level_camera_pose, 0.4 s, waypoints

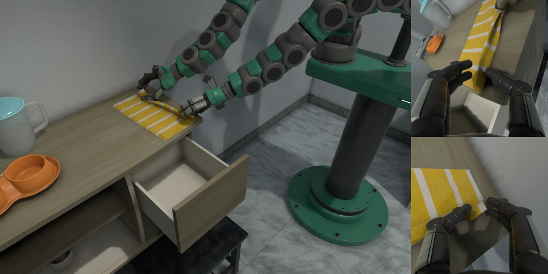R -247 581 980, -85 53 1, -28 -47 84, 27, tips 0 -23 145, 12 21 147, -12 22 146. L -76 582 836, -88 47 -11, 26 65 71, 23, tips 0 19 144, 12 -21 147, -12 -21 146. Camera 1407, -1 64 77, 100 2 0
R438645495415553501472453584027t500500500i500500500m500500500 L481646459412547489526565571023t500500500i500500500m500500500

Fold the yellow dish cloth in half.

R440642497415553501472453584027t500500501 L484645462413547489527565571038t500514504
